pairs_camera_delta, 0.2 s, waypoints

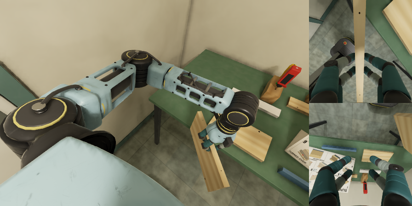R 430 202 290, 19 35 92, -84 -43 33, 41, tips 19 -28 131, 19 28 131, -19 28 131, -19 -28 131. L 209 151 510, -1 62 79, 100 -7 7, 10, tips 19 12 129, 19 -15 130, -19 -14 131, -19 12 131. Base. Head 42 52. Camera 670, 0 -61 -79

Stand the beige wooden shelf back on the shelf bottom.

R: position x=-1 y=-1 z=+0 rotation rx=+0.0 ry=-0.1 rz=+0.1 grip=+1 index index_x=+0 index_y=+0 index_z=+0 middle middle_x=+0 middle_y=+1 middle_z=+0 ring ring_x=+0 ring_y=-1 ring_z=+0 | L: position x=-1 y=-1 z=-1 rotation rx=-0.1 ry=-0.5 rz=-0.1 grip=-10 thumb thumb_x=+0 thumb_y=-29 thumb_z=-18 index index_x=+0 index_y=+47 index_z=-42 middle middle_x=+0 middle_y=+48 middle_z=-46 ring ring_x=+0 ring_y=-47 ring_z=-45 | base forward=+2 left=-7 turn_left=+0.7
